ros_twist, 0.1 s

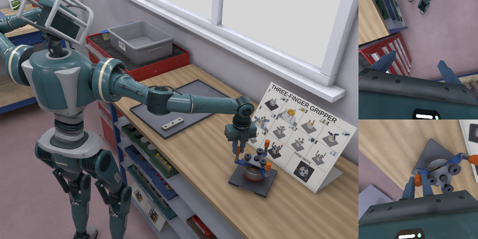R 19 -764 149, 0 0 -100, 52 -85 0, 18. L 330 249 297, 0 0 -100, -42 91 0, 110. Base. Camera -967 -864 1023, 76 26 -60, 32 -95 -1

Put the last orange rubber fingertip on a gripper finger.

right_twist: {linear: {x: 0.000, y: 0.001, z: -0.008}, angular: {x: 0.00, y: 0.00, z: 0.00}}
right_gripper: {position: 0.014}
left_twist: {linear: {x: 0.000, y: 0.000, z: 0.000}, angular: {x: 0.00, y: 0.00, z: 0.00}}
left_gripper: {position: 0.110}
cmd_vel: {linear: {x: 0.000, y: 0.000}, angular: {z: 0.00}}
